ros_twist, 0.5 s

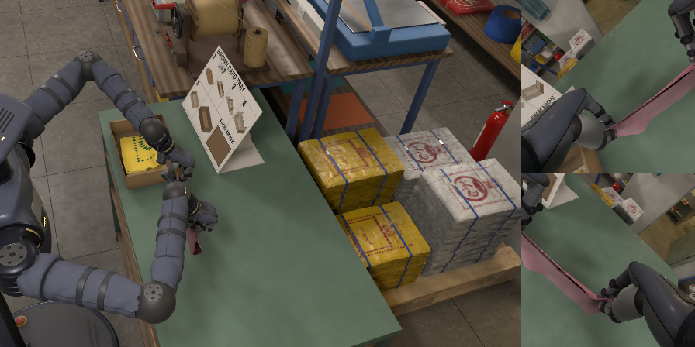R 543 -82 994, -13 2 -99, 98 17 -13, 0, tips 15 34 125, 25 47 125, 5 48 124, -10 43 56, -22 42 51. L 538 115 995, -13 -3 -99, -99 11 13, 0, tips 13 -33 125, 18 -47 124, 8 -47 124, -10 -43 56, -22 -42 51. Base. Camera 245 -1033 2270, 31 62 -72, 93 -34 11

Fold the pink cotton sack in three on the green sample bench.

right_twist: {linear: {x: -0.168, y: -0.002, z: 0.024}, angular: {x: 0.02, y: 0.19, z: -0.01}}
right_gripper: {position: 0.000}
right_thumb: {thumb_x: 0.000, thumb_y: 0.000, thumb_z: 0.000}
right_index: {index_x: 0.000, index_y: 0.000, index_z: 0.000}
right_middle: {middle_x: 0.000, middle_y: 0.000, middle_z: 0.000}
right_ring: {ring_x: 0.000, ring_y: 0.000, ring_z: 0.000}
right_little: {little_x: 0.000, little_y: 0.000, little_z: 0.000}
left_twist: {linear: {x: -0.163, y: -0.003, z: 0.023}, angular: {x: -0.01, y: 0.18, z: -0.04}}
left_gripper: {position: 0.000}
left_thumb: {thumb_x: 0.000, thumb_y: 0.000, thumb_z: 0.000}
left_index: {index_x: 0.000, index_y: 0.000, index_z: 0.000}
left_middle: {middle_x: 0.000, middle_y: 0.000, middle_z: 0.000}
left_ring: {ring_x: 0.000, ring_y: 0.000, ring_z: 0.000}
left_little: {little_x: 0.000, little_y: 0.000, little_z: 0.000}
cmd_vel: {linear: {x: 0.000, y: 0.000}, angular: {z: 0.000}}
